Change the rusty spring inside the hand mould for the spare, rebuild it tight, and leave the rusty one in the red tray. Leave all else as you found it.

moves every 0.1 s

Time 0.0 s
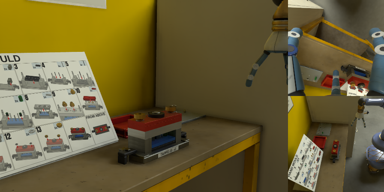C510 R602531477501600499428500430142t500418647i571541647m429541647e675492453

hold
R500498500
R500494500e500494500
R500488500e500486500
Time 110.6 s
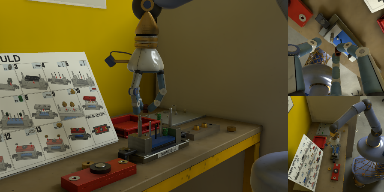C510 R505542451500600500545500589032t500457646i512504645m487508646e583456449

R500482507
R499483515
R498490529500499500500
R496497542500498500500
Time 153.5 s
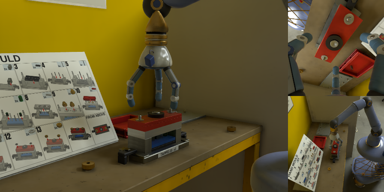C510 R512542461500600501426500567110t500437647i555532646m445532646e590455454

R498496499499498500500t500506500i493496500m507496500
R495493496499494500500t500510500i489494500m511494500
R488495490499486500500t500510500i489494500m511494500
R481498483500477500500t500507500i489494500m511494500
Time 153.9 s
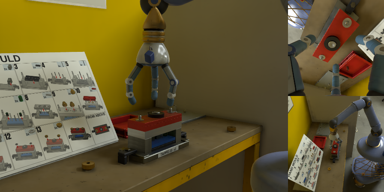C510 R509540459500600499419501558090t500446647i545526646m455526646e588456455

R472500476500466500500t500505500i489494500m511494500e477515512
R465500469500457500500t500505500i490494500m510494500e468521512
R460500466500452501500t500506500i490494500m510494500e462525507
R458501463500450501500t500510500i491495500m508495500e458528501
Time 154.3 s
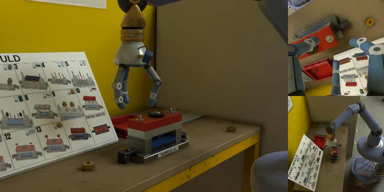C510 R494540446501600499400501500067t500453647i533520647m467519646e574465459

R458507463500450501500t500512500i496497500m504497500e456532495
R459515464501451501500t500512500i497498500m503498500e457535490
R465527469501458501500t500504499i493496498m507496498
R473538475500467501500t500515495i478487491m522487491
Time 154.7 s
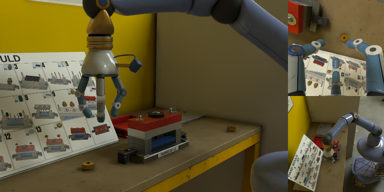C510 R477546431501600500425501434049t500466647i527516646m473516646e555480455

R483541485500479502500t500503500i498499500m502499500
R491538492500489502500t500512497i490494496m510494496
R497529497500495501500t500495502i512507504m488507504
R499519500
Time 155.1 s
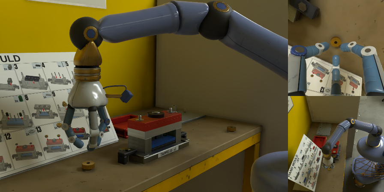C510 R472563426501600500441500419027t500475644i517510643m483510643e548489454

R500509500
hold
R500500500
hold
Rt500502501i498499501m502499501
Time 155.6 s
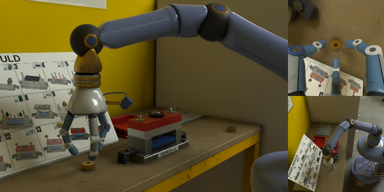C510 R472565426500600500441500419048t500468646i527516646m472516646e548489454

R500503501t500501500i499499500m501499500
R500507501500500501500t500505499i493496498m507496498
R500512500t500501500i499500500m501500500
R500514500t500504499i495497499m505498499
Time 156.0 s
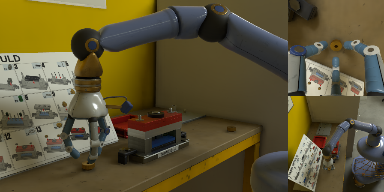C510 R472568426500600500441500419039t500472646i523513646m476513645e548490455

R500513500t500500501i501501501m499501501
R500510500t500503499i497498499m503498499
R500505500t500499501i502501501m499501501
hold
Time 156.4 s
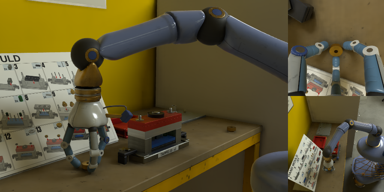C510 R472573426500600500441500419037t500473646i522513646m478513646e547492455

Ri502501501m498501501
hold
Rt500503500i498499500m502498500
Rt500506500i496498500m504497500
hold
Rt500506500i496497500m504498500
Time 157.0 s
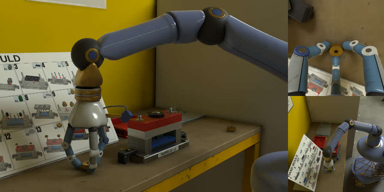C510 R472573426500600500441499419032t500477647i521512647m479512647e547492455

Rt500506500i496497500m504498500
Rt500506500i496497500m504498500
Rt500502500i499500500m501500500
Rt500505497i494497497m506496497
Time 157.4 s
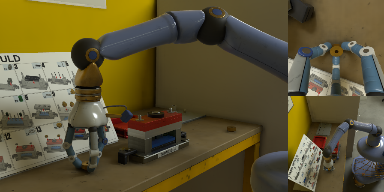C510 R472573427500600500441499419027t500480648i519511647m481511647e547491455

Rt500509495i489493494m511493494
Rt500512494i485491492m514491492
Rt500511495i486492493m514492493
hold
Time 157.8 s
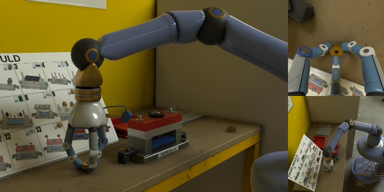C510 R472573426500600500441499419024t500481646i518511646m482510646e547492455

hold
hold
R500491500e501499501
R501481500e502496501
R502470502501498500500
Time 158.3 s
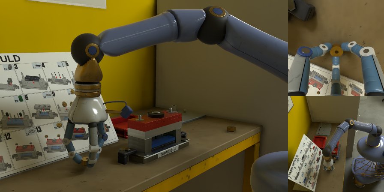C510 R472569426500600500441499419024t500481646i518511646m482510646e548491456

R504459503500494500500
R510450507500484500500
R517448512501473500500i487491493
R524457517501460499500
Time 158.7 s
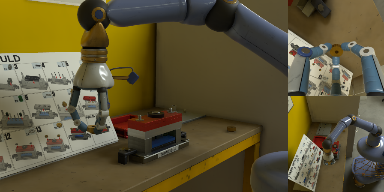C510 R476548430499600500462500407024t500481646i518511646m482510646e554482457

R529471521501450499500e525487525
R531486523501446499500e527493531
R532495524501445499500e527496531
R532499522501447499500e526499530
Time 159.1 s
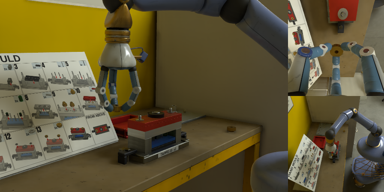C510 R489540439499600500539501408024t500481646i518510646m482510646e566477469

R530500521501450499500
R524500518500458499500
R518501514500468499500
R511505509501480499500
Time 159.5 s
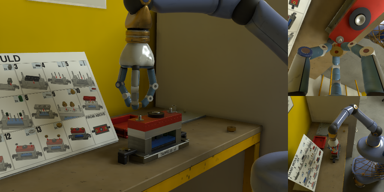C510 R500540447499600500587501450024t500481646i518510646m482510646e576478479

R506508504500490499500
R502506501
hold
hold
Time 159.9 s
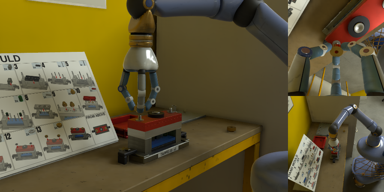C510 R502543448500600500591500458024t500481646i518510646m482510646e577479481

R500502499
R501504500501500499500
R501506500
R500507500
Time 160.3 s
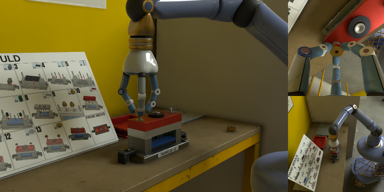C510 R502545448501600501591500458024t500481646i518510646m482510646e576479481

R500506500
R500505500
hold
hold
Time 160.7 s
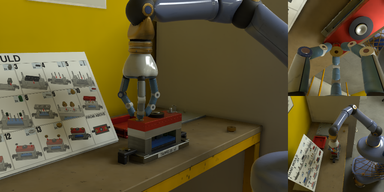C510 R502547448500600501591500458024t500481646i518510646m483510646e576480481

R501500500500512500500e501500500
R501500500500525500500
R501500500499539501500
R501500500499550501500
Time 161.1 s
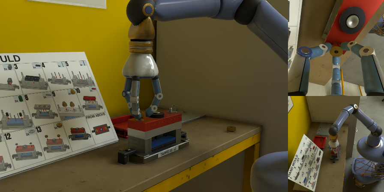C510 R502547448500600500563500422024t500481647i518509646m483510646e577477479

R501500500500555500500
R500500499500556500500i487494494e502485485
R500500499499556500500
R501500499499557500500
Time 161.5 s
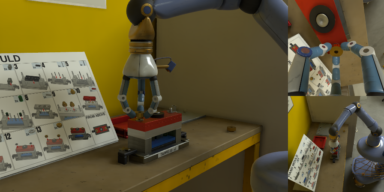C510 R502547448500600500482500402024t500481647i518509646m483510646e579470473

R500500499500556500500
R500500499500556500500e502488484
R500500499499556501500
R500500500499556501500
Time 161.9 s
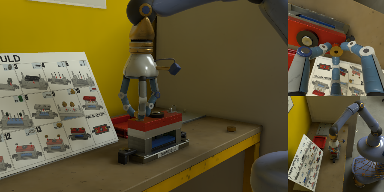C510 R502547448500600500414500449024t500481647i518509646m483510646e580464465

R500500499500556500500
R500500499500556500500
R500500499499556501500e500494487
R500500500499556501500
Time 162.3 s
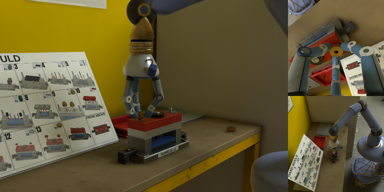C510 R502547448500600500406500533024t500481646i518510646m483510646e580460457

R499500500500556500500
R499500500500555500500
R500500500500555501500
R500500500500556501500
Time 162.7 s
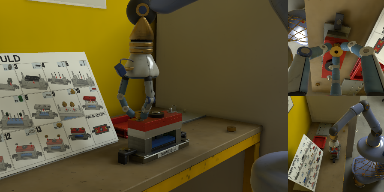C510 R502547448500600500462500593024t500481646i518510646m483510646e579458451

R499500500500557501500e500497491
R500500500500556501500m512491494
R500500500499556501500
R500500500499555500500
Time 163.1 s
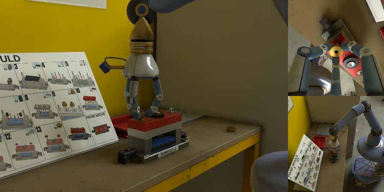C510 R502547448500600500546500589024t500481646i518510646m482510646e579457446

R500500500500556500500
R500500500500556500500
R500500500500556501500
R500500500500552501500
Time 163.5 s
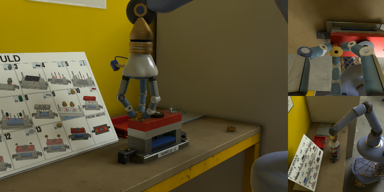C510 R502547448500600500597500525024t500481646i518510646m482510646e578456442

R500499500500533500500
R500500500500511500500
R501500500
hold
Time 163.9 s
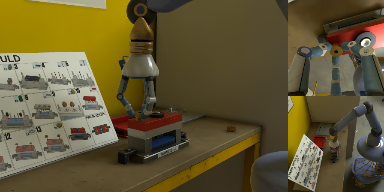C510 R502547448500600500600500505024t500481647i518510646m482510646e578456440

Rt500509497i490495496m510494496
R500499500500497500500t500503499i497498499m503498499
R500499500500491500500t500499500i501500500m499500500
R501500500500472499500i501501500m499501500
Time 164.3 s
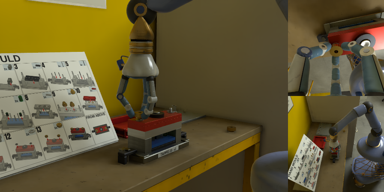C510 R502547448500600500598500517027t500479647i519511647m481510647e578456441

R501500500501452499500t500498500i502501500m499501500
R500499500501444500500m498502500
R500499500500443500500t500497499i503501499m497502499e502502512
R500500501500442500500i502501499m498501499
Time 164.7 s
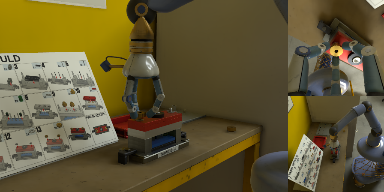C510 R502547448500600501552499585032t500476647i521512646m479511646e579456444

R500500501500442500500i501500500m499501500
R500500499500442499500t500499500i500500501
R500500500501443499500
R500500501501443500500i500501500e501504514
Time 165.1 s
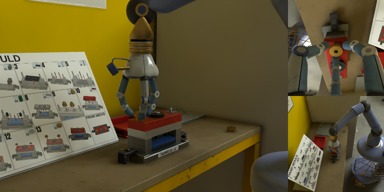C510 R502547448500600501467499594034t500475646i522512647m478512646e579457448

R500500500500442500500m500501500
R500500500500442499500
R500499499500442499500
R500500500500443499500
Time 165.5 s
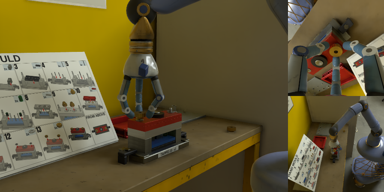C510 R502547448500600500406500534035t500475646i522513646m478513646e580459454

R500500501500443500500e500507517
R500500500500443500500
R501500500501443500500
R500500500501442499500e499510518
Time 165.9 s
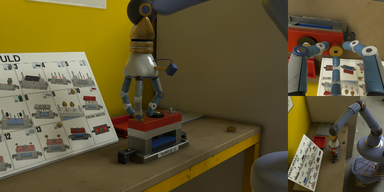C510 R502547448500600501414500449035t500475646i522513646m478513646e580462461

R500500500500442499500
R500500501500443499500
R500500500501443500500e498513518
R500500500501443500500
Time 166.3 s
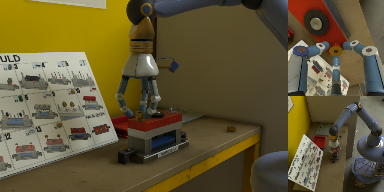C510 R502547448500600501485501401035t500475646i522513646m478513646e579468470

R500500500500443500500
R500500499500443500500e496517518
R500500500501442500500
R500500500501442500500
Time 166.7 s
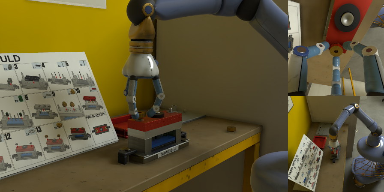C510 R502547448500600500567500426035t500475646i522513646m478513646e578475477

R501500499501447499500
R500500500500467499500e496512509
R500500500500489500500
hold
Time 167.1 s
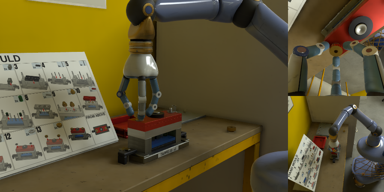C510 R502547448500600500591500458035t500475646i522513646m478513646e577479481

R500500500
Rt500502500i498499500m502499500
R500500500500502500500t500504500i496497500m503497500
R500500500500504500500t500504500
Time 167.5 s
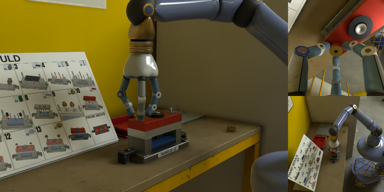C510 R502547448500600500590500456030t500478646i520512646m480512646e577479481

R500500500500506500500t500504500i496497500m504498500
R500499500500510500500t500505500i501500500m504498500
R501499500500519500500t500501500i499500500m501500500
R501500500499529500500t500504498i493497497m505497497
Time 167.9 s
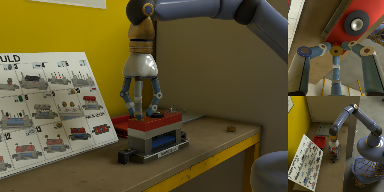C510 R502547448500600500577500437028t500479647i520511647m482511647e577477479

R501500500499541500500t500508496i488494495m509494495e503490491
R500500500500550500500t500511495i485492493m513492493
R500499500500554500500
R500499499500555501500i487492494
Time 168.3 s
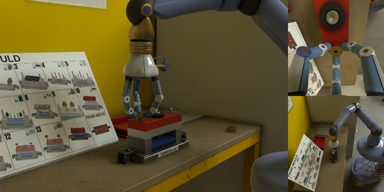C510 R502547448500600500512500401024t500480646i517510646m483510646e578471474

R500499500500554501500e503487485
R500499500499554500500m511493494
R500499500499555500500
R500499500500555501500
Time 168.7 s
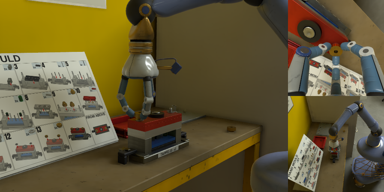C510 R502547448500600500434501425024t500480646i517510646m483510646e579466466

R501499500500554501500
R501499500499554500500e501492486
R500499500499554500500
R500499500500554501500
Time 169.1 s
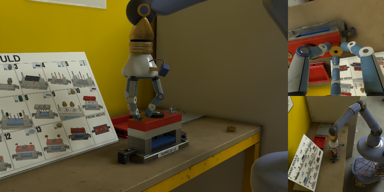C510 R502547448500600500400500498024t500480646i517510646m482510646e580462459

R500499500500554501500
R500499500500555500500e500495488
R500499500500555500500
R500499500500554501500
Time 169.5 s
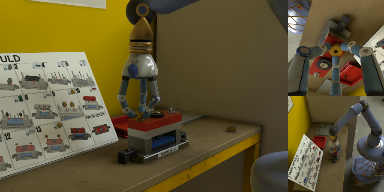C510 R502547448500600501432500573024t500480646i517510646m482510646e579459453

R501499499500554501500
R500499500499554501500
R500500500499555500500
R500499500500555500500
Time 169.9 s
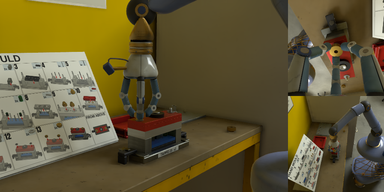C510 R502547448501600500509500600024t500480646i517510646m482510646e579457448

R500499500500554500500e500497492
R501500500500554501500
R500500500500555501500
R500499499500555500500
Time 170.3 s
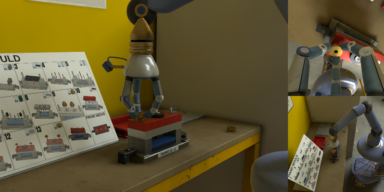C510 R502547448500600500580500560024t500480646i517510646m483510646e579456443

R500499500499554500500m511492494
R500499500500551500500
R500499500500532500500
hold
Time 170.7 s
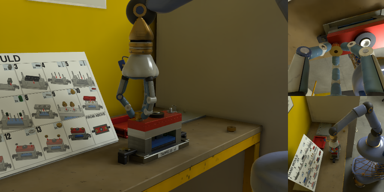C510 R502547448500600500600500505024t500480646i517510646m482510646e578456440

Rt500509496i489494494m509493496
Rt500507497i491495496m507494497
hold
Ri492494496
R501500499500499500500t500504498i496497498m504497498
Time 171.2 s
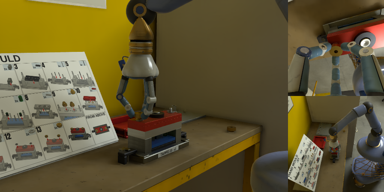C510 R502547448500600500600500506025t500480646i517510646m482510646e578456440

R500500499500496500500t500501500i499500500m501500500
R500499500500482500500t500499500i500501500m499501500
R500500500500461500500t500499500i501501500m498501500e502501509
R500500500501447500500t500498500i502500500m498501500
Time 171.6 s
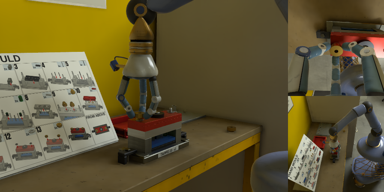C510 R502547448500600500589500546029t500478647i519513647m480510646e578456442

R500500500501443500500t500497500i503500500m497502500
R500500500500443500500
R500500501500442499500m499501500
R500500501500442499500e501503513
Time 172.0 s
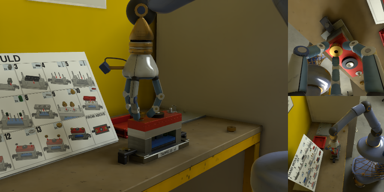C510 R502547448501600501521499598034t500475647i521513647m478512646e579457446

R500500500500443500500t500499500m500501500
R501499500500443500500i501500499
R501499499500443500500
R500500500501443500500i501500500e501505515
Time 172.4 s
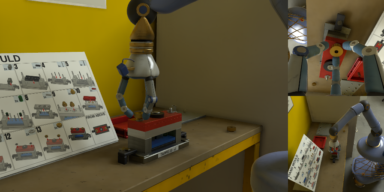C510 R502547448500600500438500578035t500474647i522512646m478513646e580458451

R500500501501442499500
R500500501500443499500
R500500500500443499500
R500500500500443500500
